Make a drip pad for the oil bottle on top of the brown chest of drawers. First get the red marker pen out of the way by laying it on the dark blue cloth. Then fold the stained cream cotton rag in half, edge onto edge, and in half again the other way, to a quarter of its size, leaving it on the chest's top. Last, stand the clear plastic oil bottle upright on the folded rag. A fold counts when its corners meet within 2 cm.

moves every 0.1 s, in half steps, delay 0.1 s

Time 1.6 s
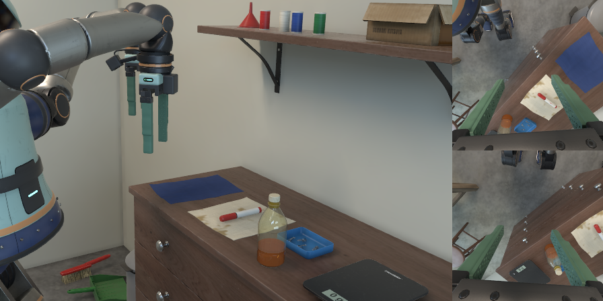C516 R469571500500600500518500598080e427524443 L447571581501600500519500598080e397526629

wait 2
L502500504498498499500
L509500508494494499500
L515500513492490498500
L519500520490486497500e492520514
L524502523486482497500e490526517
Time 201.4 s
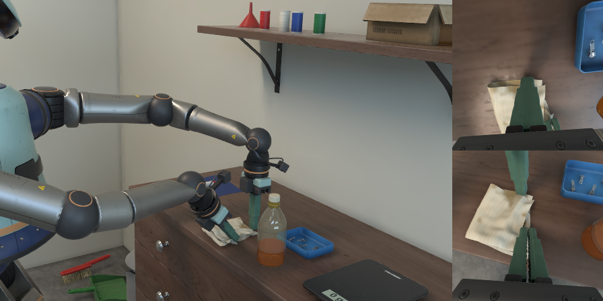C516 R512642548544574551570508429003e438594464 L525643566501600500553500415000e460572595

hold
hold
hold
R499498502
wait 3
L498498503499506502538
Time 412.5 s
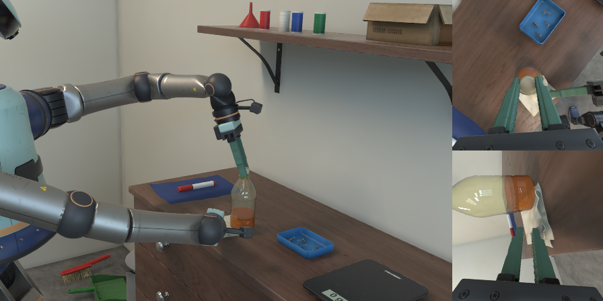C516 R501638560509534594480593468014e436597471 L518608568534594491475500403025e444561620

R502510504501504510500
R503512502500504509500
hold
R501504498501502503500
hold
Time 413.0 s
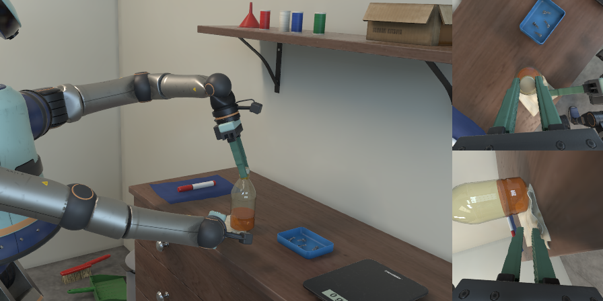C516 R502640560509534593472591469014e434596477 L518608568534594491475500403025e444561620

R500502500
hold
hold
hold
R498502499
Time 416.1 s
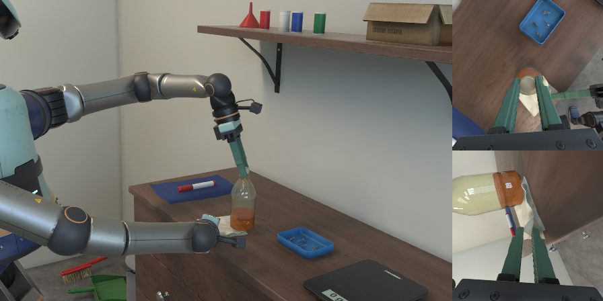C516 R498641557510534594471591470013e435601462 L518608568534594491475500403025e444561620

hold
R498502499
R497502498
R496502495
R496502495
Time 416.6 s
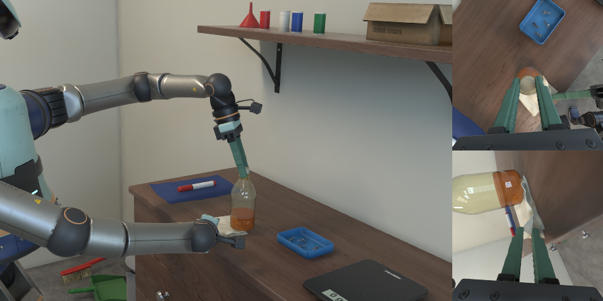C516 R497641556510534594471591470013e435601461 L518608568534594491475500403025e444561620

hold
hold
R500500500
hold
hold
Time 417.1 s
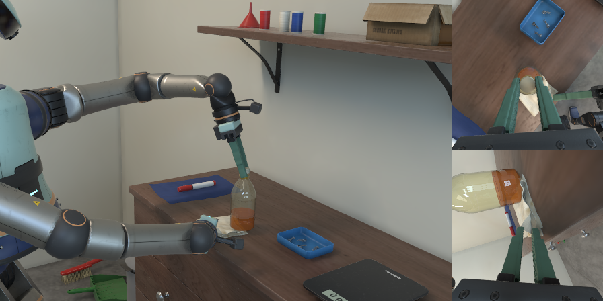C516 R497641556510534594471591470014e435601459 L518608568534594491475500403025e444561620

R506508497500498500500
R511516493
R509520484498498496500
R508522474494500490500
R504520468494502485500
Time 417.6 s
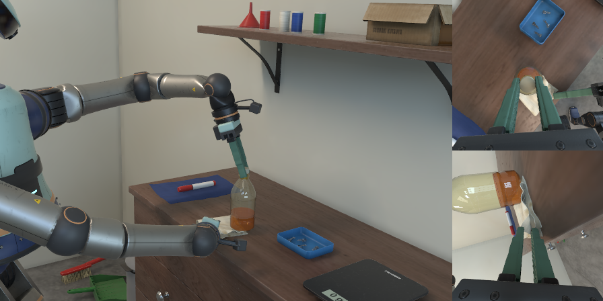C516 R498641554509533594476592470012e435602461 L518608568534594491475500403025e444561620

R499514465493502484500
R495508465491500483500
R492504466494498483500
R491500467494498483500
R492492473495500484500
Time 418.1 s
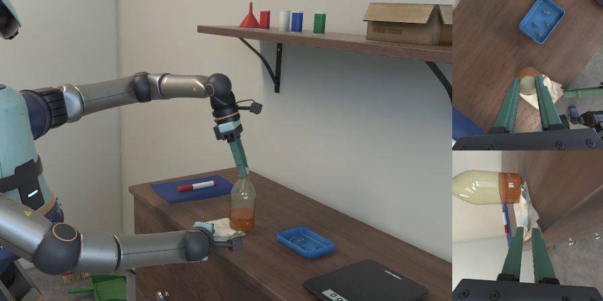C516 R497641547514534593489594467014e434603449 L518608568533594491475499403025e444562620

R492488473496500482500
R492490477498498483500
R496494486499498490500
hold
hold
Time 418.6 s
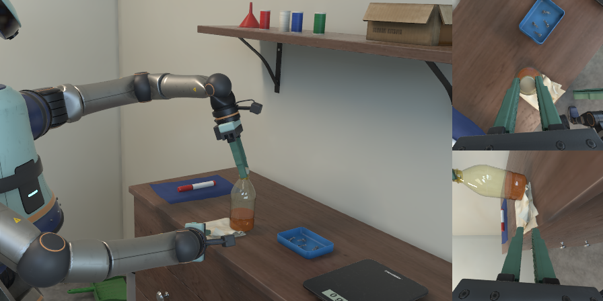C516 R495639541518534592502594465014e432603439 L518608568533594491475499403025e444562620

hold
hold
L502488501
L499470502
L492452507
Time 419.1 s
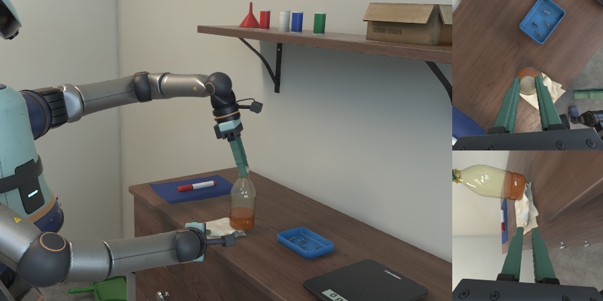C516 R495639541518534592502594465014e432603439 L518606568533594492476500403025e444561620

L481446517
L466462531
L454484545
L448496551
L448498551
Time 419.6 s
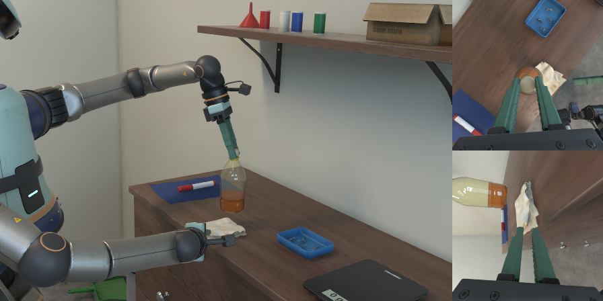C516 R495639541518534592502594465014e432603439 L510598576534594492476500403025e438560626

L448498551
L448498551
L448500551
L448502551
L454512545
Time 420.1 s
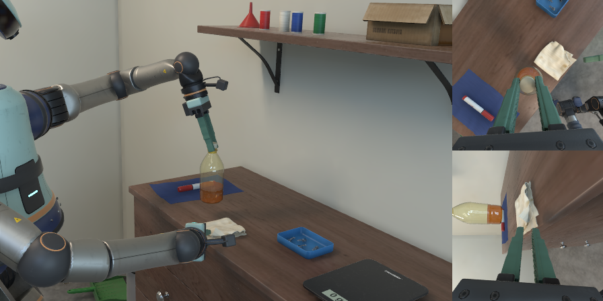C516 R495639541518534592502594465014e432603439 L495598591534594492476500403025e422563636

L460524539
L476530523
L491530508
L499520502
hold
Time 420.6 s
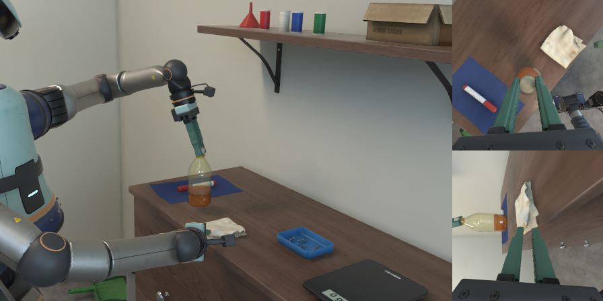C516 R495639541518534592502594465014e432603439 L488604597533594492476500403025e411567641

L500500500
hold
hold
L500504500
L500510500
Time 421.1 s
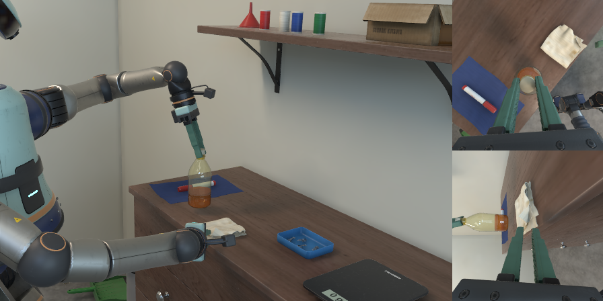C516 R495639541518534592502594465014e432603439 L488605597533594492476500403025e410567641

L500512500
L500510500
L500510500
L500508500
L500504500
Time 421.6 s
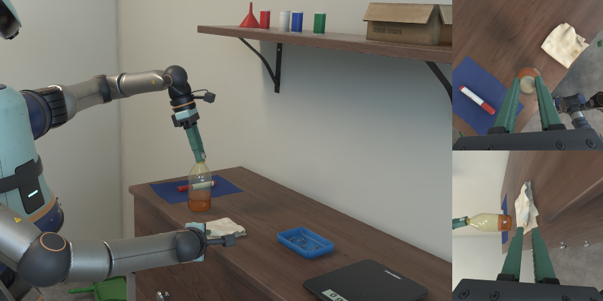C516 R495639541518534592502594465014e432603439 L488608597533594492476500403025e410567641

L500502500
L500502500
L500502500
hold
hold
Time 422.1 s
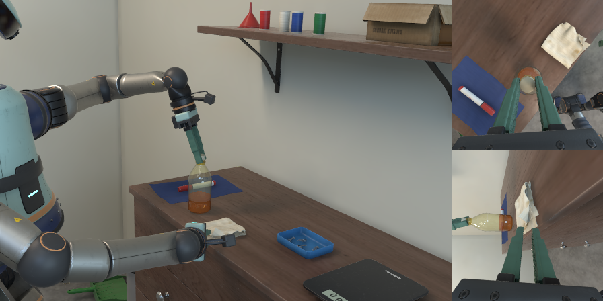C516 R495639541518534592502594465014e432603439 L489609597533594492476500403025e410567641

hold
L500500500
hold
L500502500
hold
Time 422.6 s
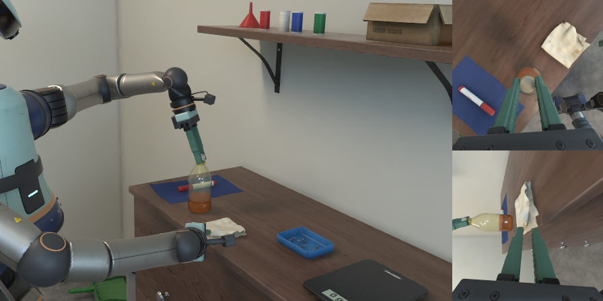C516 R495639541518534592502594465014e432603439 L489609597533594492476500403025e410567641

hold
hold
Re495512502
Re488522505
R499500502e486526508
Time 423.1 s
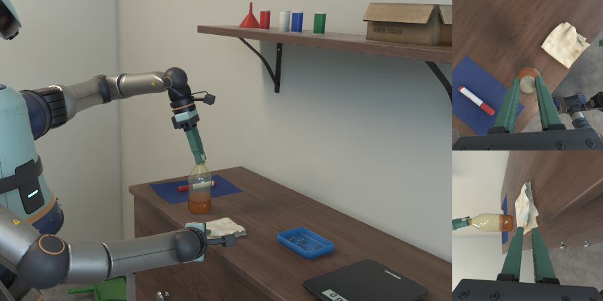C516 R495639541518534592502594465014e432604439 L488609597533594492476500403025e410568641

R500500500498500496508e489522507 L500502500500500500532
R502504497490500490500e496506500
R500504496481500485500 L497496501
R496498500476498482500 L490474501
R489494503473498478500 L487450499500498500500
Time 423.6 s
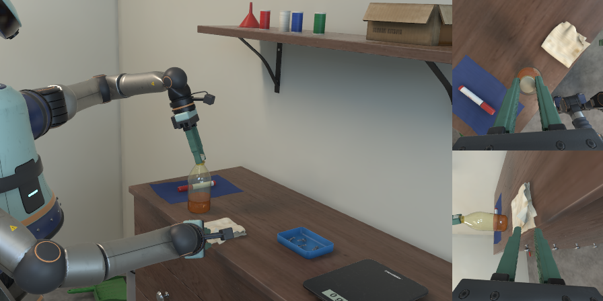C516 R495640541521542588510589456022e430606439 L488608598533594492476500403025e409567641

R487490502473498478500 L491440488498492503500
R488490500473498478500 L505448471498486508500
R489492503473498478500 L527470453499478511500
R490494506473498478500 L542488439498470515500e587466460
R492496507472498480500 L545500433497468517500
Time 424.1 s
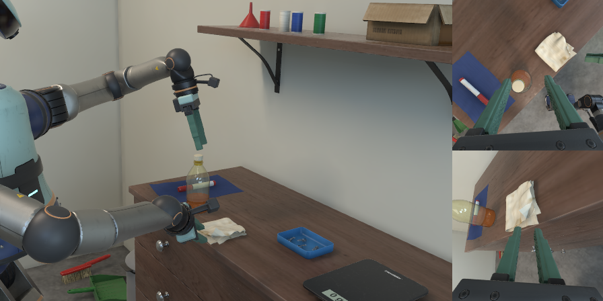C516 R492637542530557576528571435022e437590436 L490596590528596494489497401057e419564638

R493496505474498481500 L542506434498468515500
R494498506473498478500 L536520436498470515500
R495500509473498478500 L536532433499470513500
R499500511473498478500 L530548434498470512500
R499500511473498478500 L528558431497468514500
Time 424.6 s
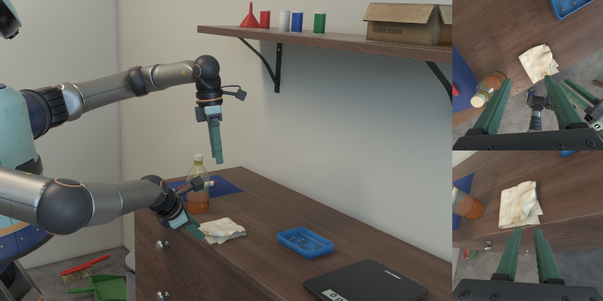C516 R490637544542567561542546421022e440581441 L501601572515599499519496402057e440558623

R500502512473498478500 L524568433497468514500
R503504511473498478500 L521574434498470512500
R503506511473498478500e507482545 L519572437498470512500
R503506511473500478500 L519566442498472512500
R503504511475500479500 L516556452499478511500
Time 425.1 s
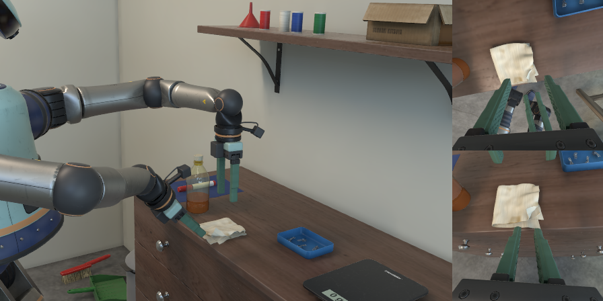C516 R490638547556570544550515414022e442577451 L507620554501600499548498412057e454563607

R501504510481498485500 L510538466499486506500
R502502505489498491500 L504518484
hold
hold
R503506502500502500493 L497512494497500498464
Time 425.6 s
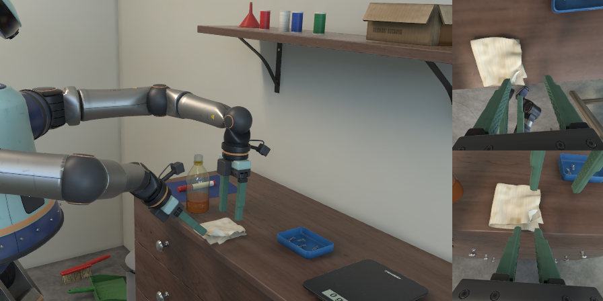C516 R491638549562569537551499414022e443575459 L509627548497600498555500417057e459567599

R509510505 L493524489495500497500e498506508
R512512507501502503500 L489528487496500495500e496506507
R512512507 L489530487496498495500
R510514506500502500500 L493532492
R512512507 L497532494497500498500
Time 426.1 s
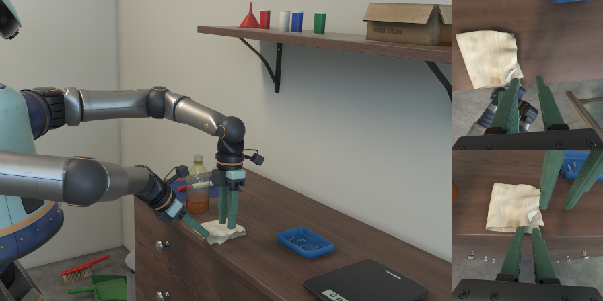C516 R493641550562570536550500413015e442577462 L507634544500600494556495417024e458569601

R511510509 L498532496
R509508508 L500528500497500498500
L500518500
hold
R500500500 L500500500
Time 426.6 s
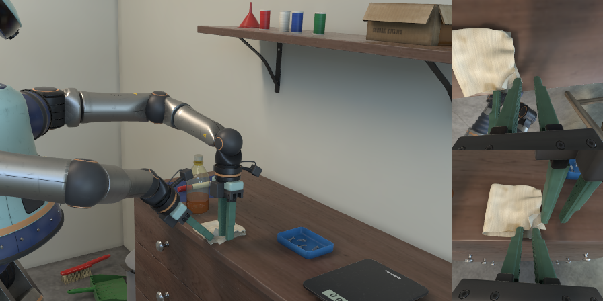C516 R496643551563570535549500413015e442579464 L506641544501600492556493417021e457572602

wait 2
R500502500 L499502502
R502504501 L499506502
R502506501 L499510502
R500506500 L499512502
R500504500 L500510500
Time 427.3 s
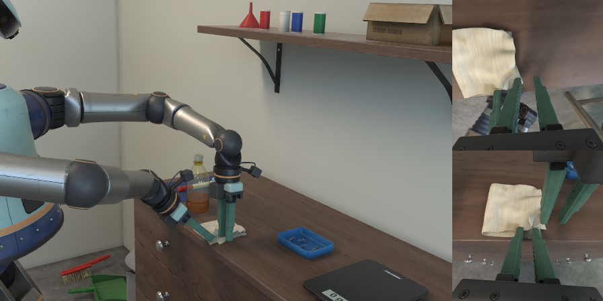C516 R496644552563570535549500413015e442580465 L506642544501600492556493417021e457573602

R500506500 L500510500
L500510500
L502508501
L502506501
L500504500
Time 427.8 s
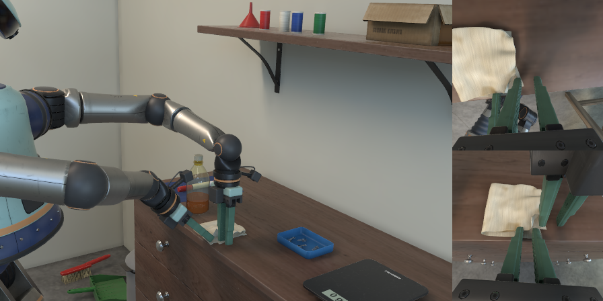C516 R496644552563569535549500413015e442580465 L506645544501600492556493417021e457574602

L500504500
hold
L500504500
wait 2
L498504499
hold
L497504498
L495504497500500500500
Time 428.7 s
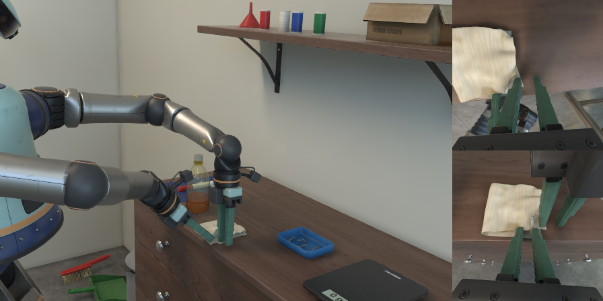C516 R496644552563569535549500413015e442580465 L506645544502600492556493417021e457574602

L496504495
L498504496
L496504495
hold
hold
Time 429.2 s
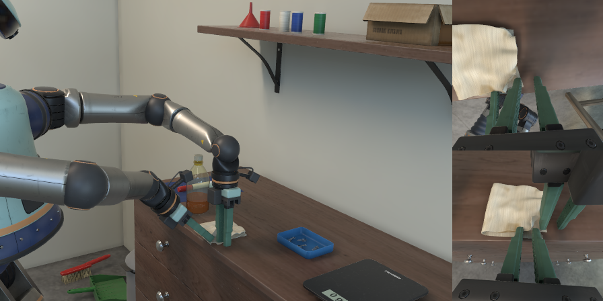C516 R496644552563569535549500413015e442580465 L505645543502600493556493417021e457574601

L498504499
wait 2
L498484499
L500464500
R500502500 L505450507499502502500
R500498500 L508450518501504503500
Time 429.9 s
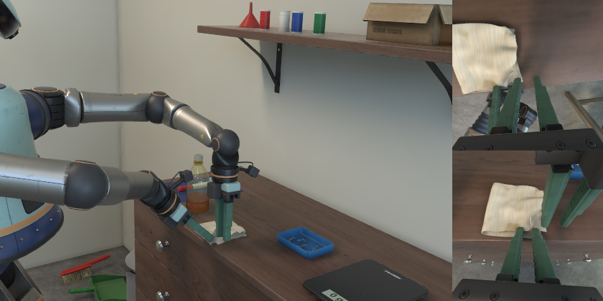C516 R496644552563569535549500413015e442580465 L505640543502600492555493417021e457572602

R500494500 L513468537502504504500
R500490500 L519488552503506502500
R497488498 L520498557503508502500
R494486494 L520500557503508502500
R494488494 L521500556503508502500
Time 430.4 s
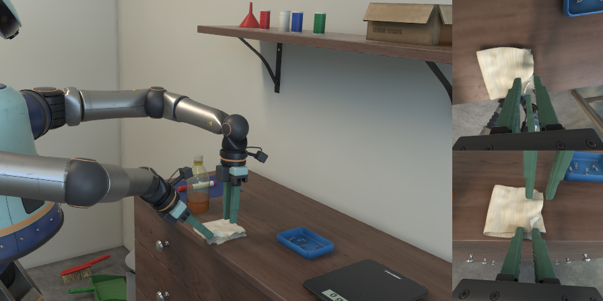C516 R495642551563570535549500413015e442579464 L509634555499600495551496414021e456569605

R494492494 L520504557505506503500
L515518543503504502500
R500498500 L509530528502504501500
L504524514
L502508504
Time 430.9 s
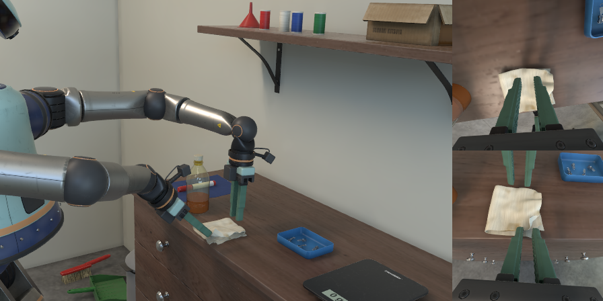C516 R494640550563570535549500413015e442578462 L513638567496600498546500411021e455571607

hold
hold
R500500500502500501525 L500500500500500500540
L500500500500500500540
R500500500500500500500 L500500500500500500540
L500500500500500500537
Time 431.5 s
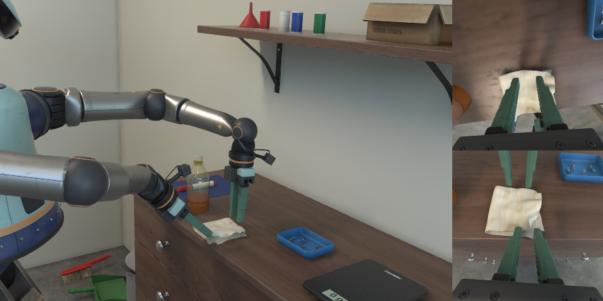C516 R494640550562570536549501413025e442578462 L513638567497600498546500411032e455571607

hold
hold
hold
hold
hold
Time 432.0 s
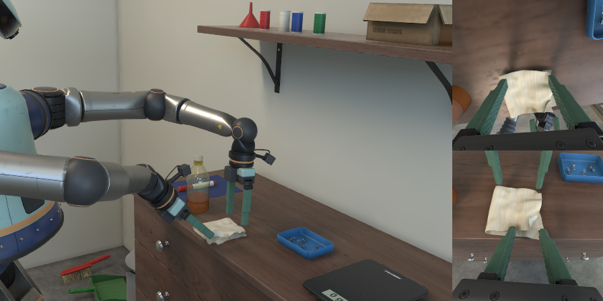C516 R494640550562570535549500413040e442578462 L513638567497600498546500411069e455571607

L498504499
L498508496
L497512498
L498516499
L500520500
L500520500
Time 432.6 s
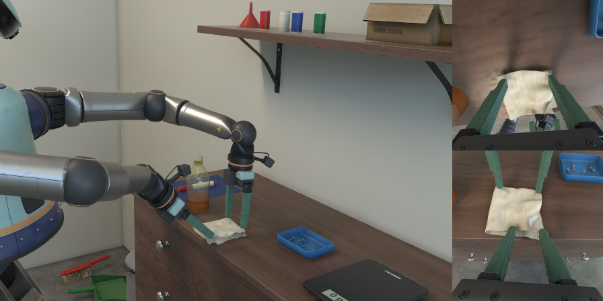C516 R494640550562570535549500413040e442578462 L513641567496600498546500411069e455572607

L500516500
L500514500
L500512500
L500510500
L500508500
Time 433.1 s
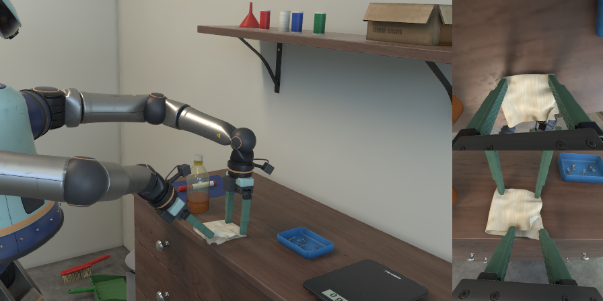C516 R494640550562570536549500413040e442578462 L513645566497600498546500411069e455574606

R500502500
L502510504
L504510505
L508508507
L510508510
L510508510
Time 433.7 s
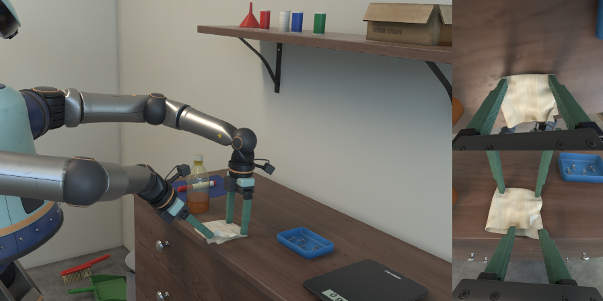C516 R494640550562570536549500413040e442578462 L514645567497600497546499411069e455574605

L510508510
L511508509
L511508509
L508508509
L507508508
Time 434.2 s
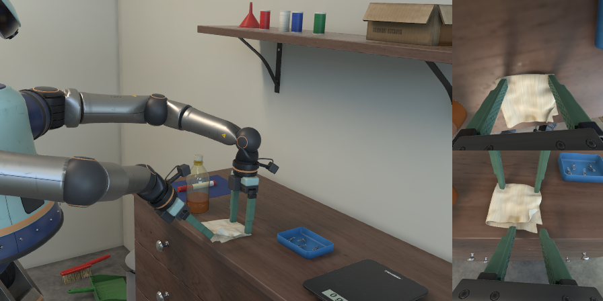C516 R494640550562570536549500413040e442578462 L517645569496600497546499411069e456575604

hold
hold
hold
R516494493498500499500
R529486484495500497500
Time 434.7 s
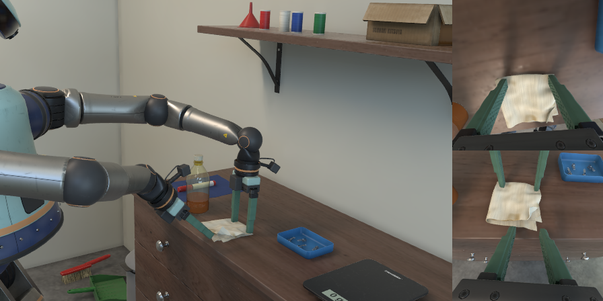C516 R494640550562570535549500413040e442578462 L517645569496600497546499411069e456575604

R541488484495500497500e502482501
R546494492497500498500 Le500496500
R549500495497500498500
R545504498497500498500
R534510501497500498500
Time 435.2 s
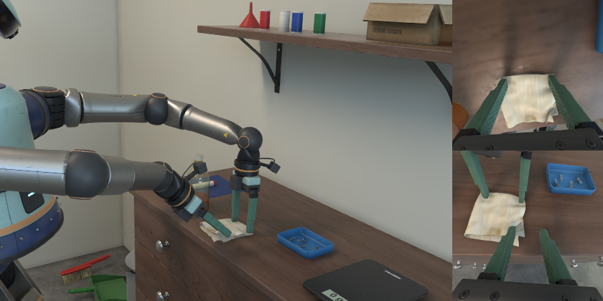C516 R507638547564569532549495413040e442575465 L517645570497600497546499411069e456574604

R521514503
R511518504
R509520505
R504516505
R502512501
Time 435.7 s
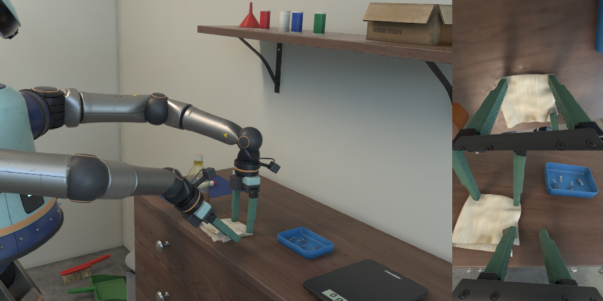C516 R511642548565569532549494413040e441579469 L517645570497600497546499411069e456574604

R500510500
R502508501
R502506501
hold
hold
R499504497 L501510503
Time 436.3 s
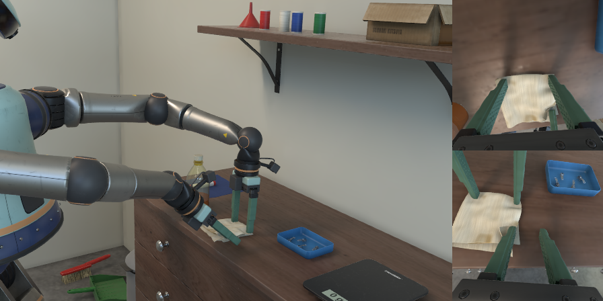C516 R511643548565569532549494413040e441580469 L517645570497600497546499411069e456574604

R497504498
R495504497 L499512502
R495504497
R494506494
R493506496
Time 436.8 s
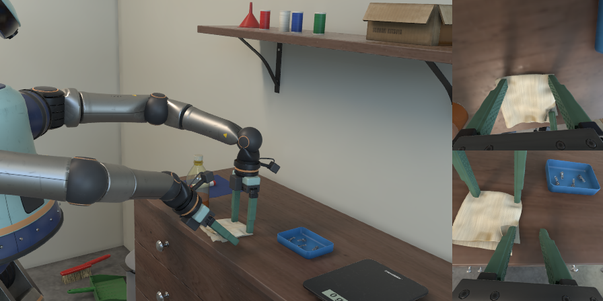C516 R510643548565569532549494413040e441579468 L517645569497600497546499411069e456574604

R491504495
R491504495
R491506495
R493506496
hold
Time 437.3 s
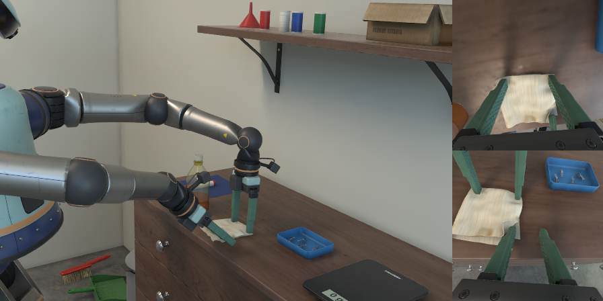C516 R508643547565569532549494413040e442579466 L517645569497600497546499411069e456574604

hold
hold
R497492498
R493480496496498502500 L501508503
R484478488 L499492502
R471488486499500502500 L500472500
